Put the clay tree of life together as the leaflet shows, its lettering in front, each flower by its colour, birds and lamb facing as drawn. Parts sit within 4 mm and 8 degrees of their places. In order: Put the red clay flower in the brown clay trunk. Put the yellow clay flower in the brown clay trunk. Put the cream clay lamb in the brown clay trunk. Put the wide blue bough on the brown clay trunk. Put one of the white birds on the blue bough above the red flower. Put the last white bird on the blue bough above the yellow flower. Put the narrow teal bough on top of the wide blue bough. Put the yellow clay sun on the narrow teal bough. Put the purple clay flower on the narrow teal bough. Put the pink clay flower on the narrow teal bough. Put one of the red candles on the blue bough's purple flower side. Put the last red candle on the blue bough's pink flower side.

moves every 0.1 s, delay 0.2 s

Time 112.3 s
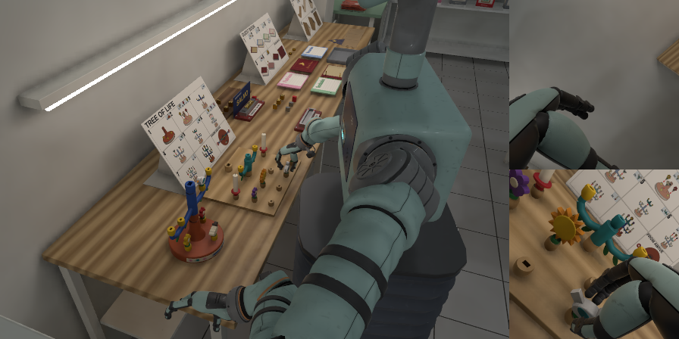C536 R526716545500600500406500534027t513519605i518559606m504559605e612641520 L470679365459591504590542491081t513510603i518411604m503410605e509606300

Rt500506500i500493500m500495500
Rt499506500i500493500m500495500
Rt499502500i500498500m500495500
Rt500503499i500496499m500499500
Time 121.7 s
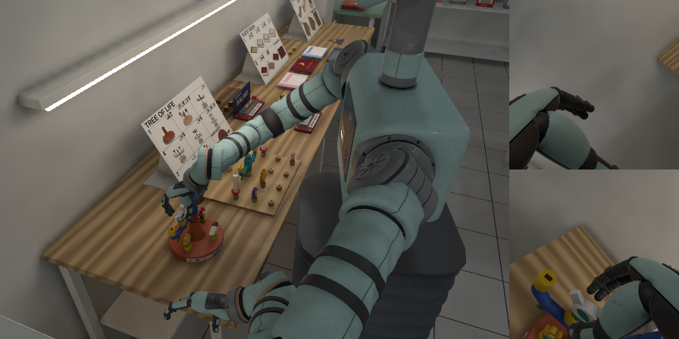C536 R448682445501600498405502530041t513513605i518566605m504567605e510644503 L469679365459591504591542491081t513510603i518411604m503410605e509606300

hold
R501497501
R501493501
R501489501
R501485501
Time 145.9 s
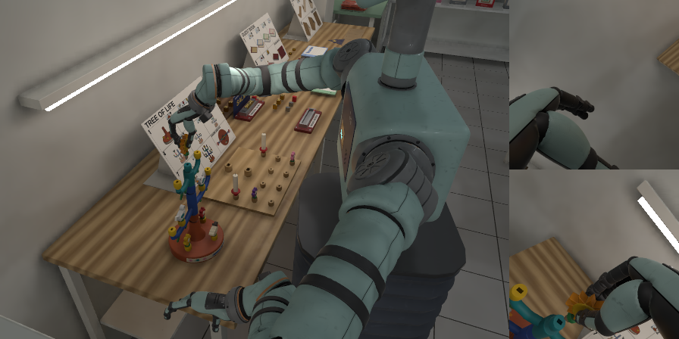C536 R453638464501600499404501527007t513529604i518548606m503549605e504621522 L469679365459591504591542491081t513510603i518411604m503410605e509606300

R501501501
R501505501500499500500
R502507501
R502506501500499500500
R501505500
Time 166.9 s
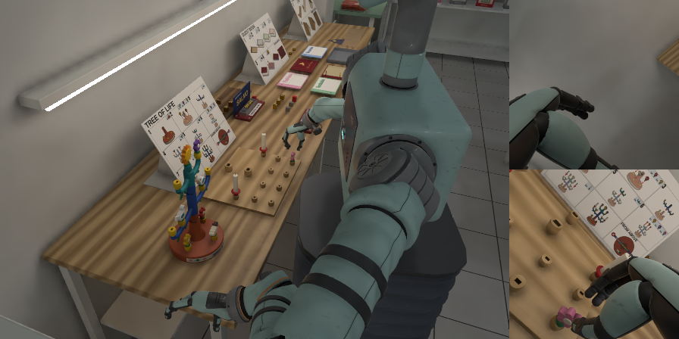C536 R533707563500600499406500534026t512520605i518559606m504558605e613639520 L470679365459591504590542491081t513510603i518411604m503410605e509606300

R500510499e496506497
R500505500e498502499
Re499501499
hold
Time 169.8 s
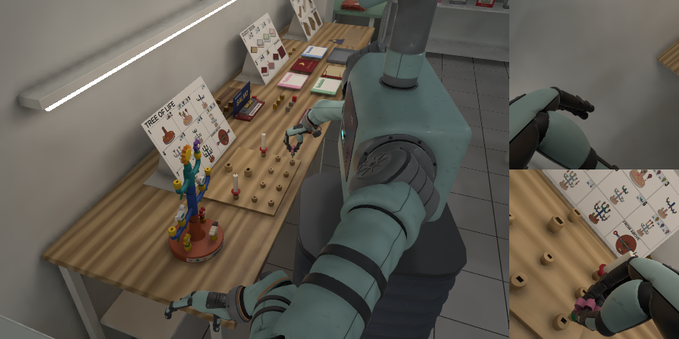C536 R532707563500600500406500534007t512529604i517549606m503549605e612641520 L470679365459591504590542491081t513510603i518411604m503410605e509606300

R464462491500499500500
R462461489
R461461487e476499520
R461461486499499500500e473498521
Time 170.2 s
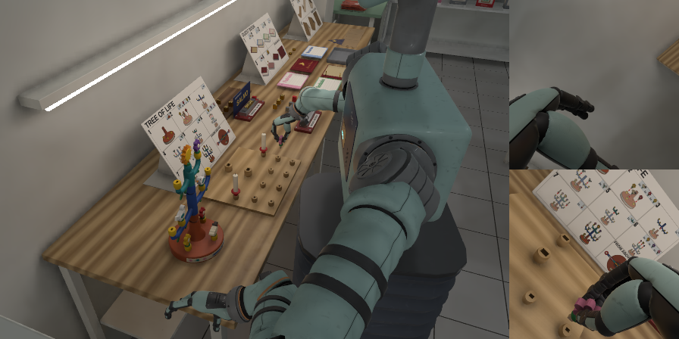C536 R518693560501600500406500533007t512529604i517549606m503549605e607640526 L470679365459591504590542491081t513510603i518411604m503410605e509606300

R462461484
R462462482499499501500
R462464479
R462466477500499500500
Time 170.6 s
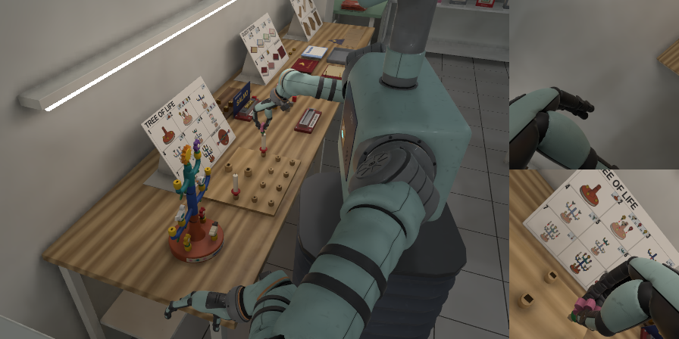C536 R501676553501600500405501533007t512529604i517548606m503549605e595639535 L469679365459591504590542491081t513510603i518411604m503410605e509606300

R463467474500498500500
R464468471
R465471467e453494510
R466474464499499501500
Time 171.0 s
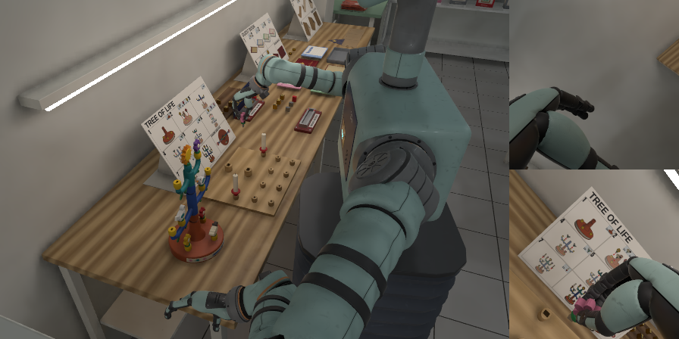C536 R485662543501600499405501531007t512529604i517549606m503549605e578634544 L469679365459591504591542491081t513510603i518411604m503410605e509606300

R467476461
R468477460499498500500
R468479459e448495493
R469481457e447498486
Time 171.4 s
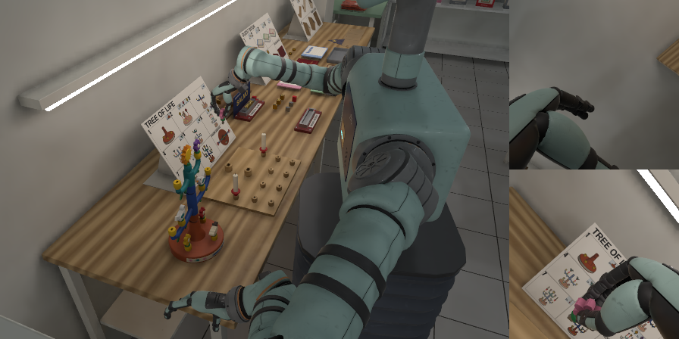C536 R469650527500600499405500530007t512529604i517548606m503549605e556631547 L469679365459591504591542491081t513510603i518411604m503410605e509606300

R469483456499499501500
R470484455500498501500
R472486455
R472487454
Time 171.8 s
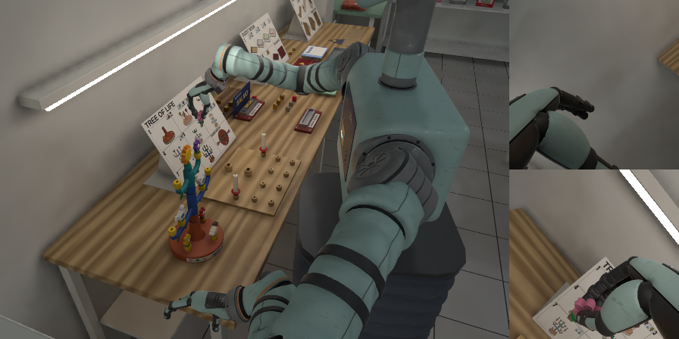C536 R455643509501600499404501529007t512529604i517548606m503549605e533629542 L469679365459591504591541491081t513510603i518411604m503410605e509606300

R474489453499498501500e459497467
R476491452e463498464
R481493449500499501500e466497463
R488496447500499500500e471497463
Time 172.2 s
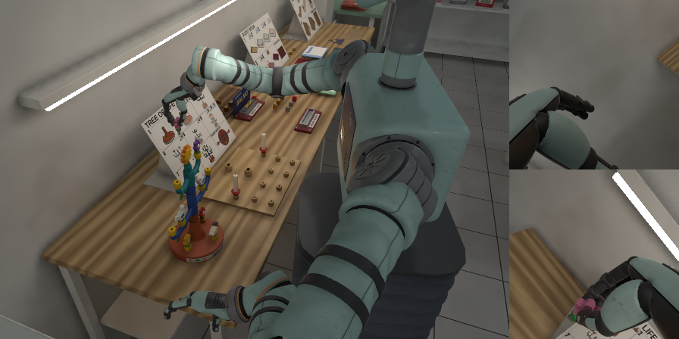C536 R442638488501600499404501526007t512529604i517549606m503549605e513626529 L469679365459591504591542491081t513510603i518411604m503410605e509606300

R499500447500498500500
R510504449
R520508456499499501500
R526509466499499501500
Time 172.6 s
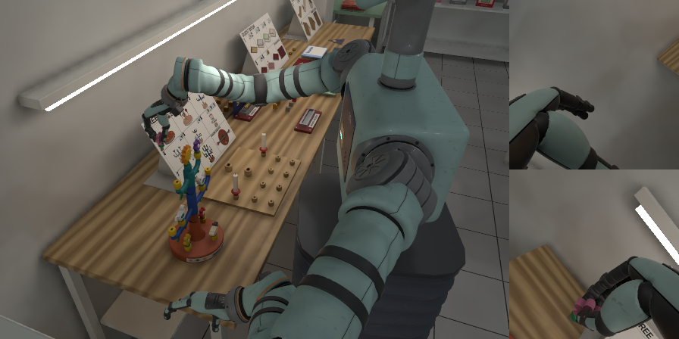C536 R436637465501600500403501525007t512529604i517548606m503549605e500624513 L469679365459591504591542491081t513510603i518411604m503410605e509606300

R524508477
R519506486
R511503494500499499500
hold
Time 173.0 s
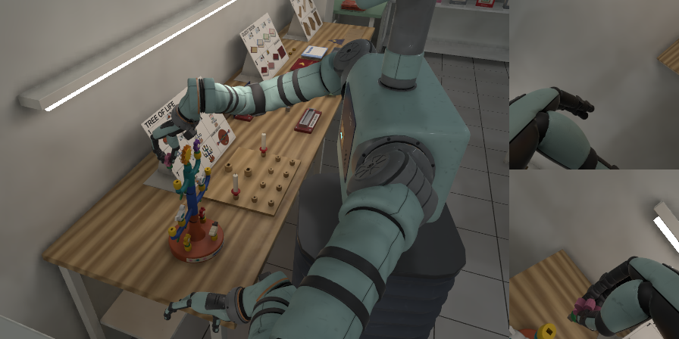C536 R446641448499600500403500524007t512529604i517548606m503549605e499628505 L469679364459591504591542491081t513510603i518411604m503410605e509606300

hold
hold
hold
hold
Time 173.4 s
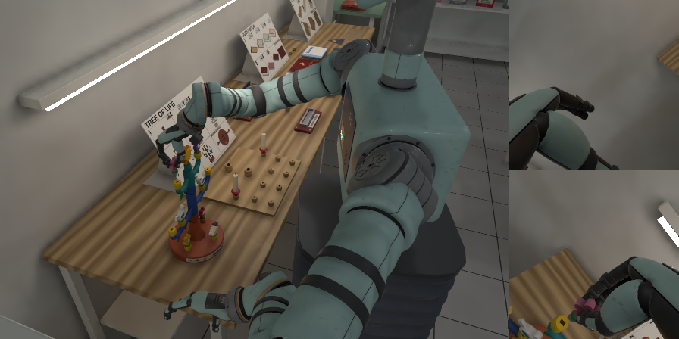C536 R448642447500600500403500523007t512529604i517548606m503549605e499628504 L469679365459591504591542491081t513510603i518411604m503410605e509606300

R503499502
R504499502
hold
hold
R501503501
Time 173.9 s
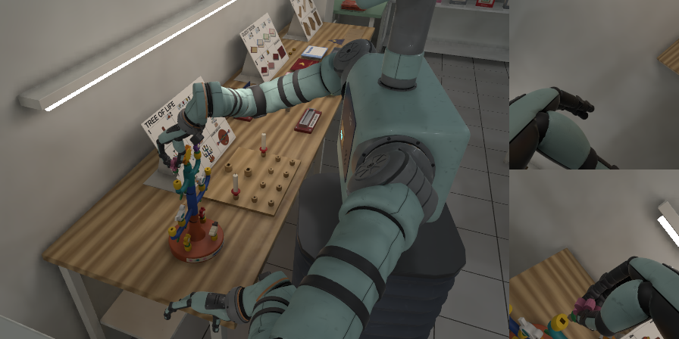C536 R449642447500600500403500523007t512529604i517548606m503549605e499628505 L469679365459591504591542491081t513510603i518411604m503410605e509606300

R501507501500500501500
R501507501
R501505501
R501504501
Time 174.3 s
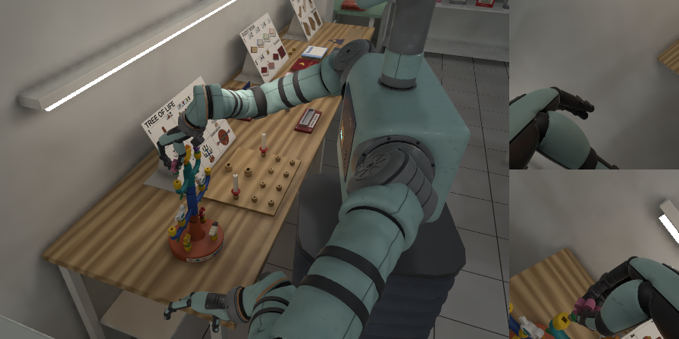C536 R449644447500600500403500523007t512529604i517548606m503549605e500630505 L469679365459591504591542491081t513510603i518411604m503410605e509606300

R501504501
R502503501
R502502501
R501501501
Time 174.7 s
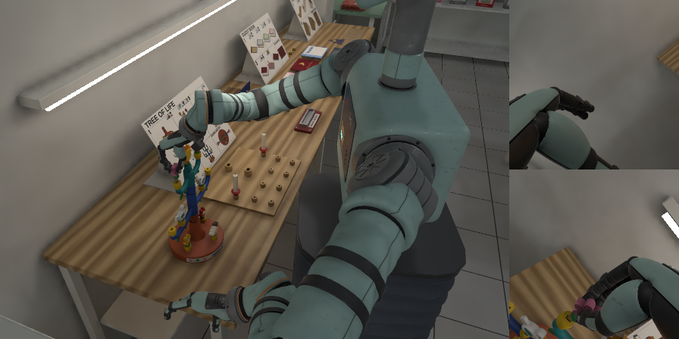C536 R448647447500600500403500523007t512529604i517548606m503549605e501631505 L469679365459591504591542491081t513510603i518411604m503410605e509606300

hold
hold
hold
R502501501
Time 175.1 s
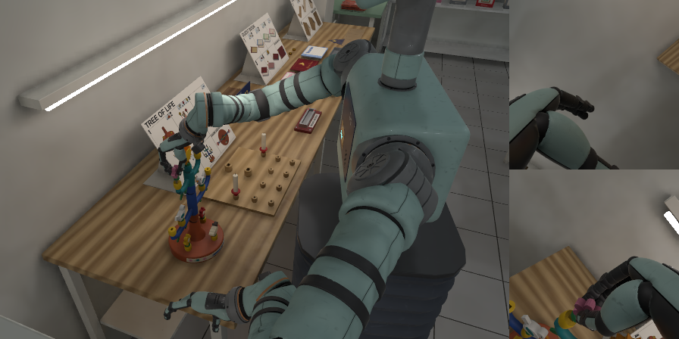C536 R449648447500600500403500523007t512529604i517548606m503549605e501632505 L469679365459591504591542491081t513510603i518411604m503410605e509606300

R502504501
R501505501
R501504501
hold
hold
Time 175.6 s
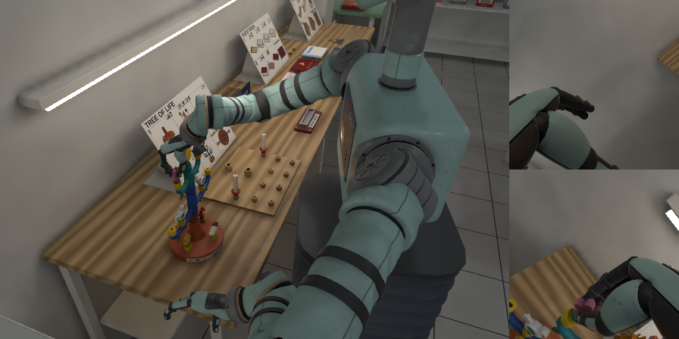C536 R449650447500600500403500523007t512529604i517548606m503549605e502632505 L469679365459591504591542491081t513510603i518411604m503410605e509606300

hold
Rt500507498i500495498m500497499
Rt501500500i500499500m500499500
Rt500499500i500501500m500501500
Rt500499500i500502500m500502500
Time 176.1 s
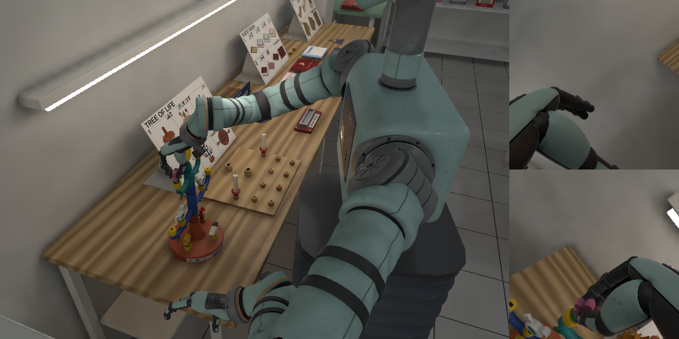C536 R449650447500600500403500523007t512529604i517549606m503549605e502633505 L469679365459591504591542491081t513510603i518411604m503410605e509606300

Rt500498500i500502500m500503500
Rt500498500i500503500m500503500
Rt500492500i500509500m500508500
Rt500492500i500510500m500509500
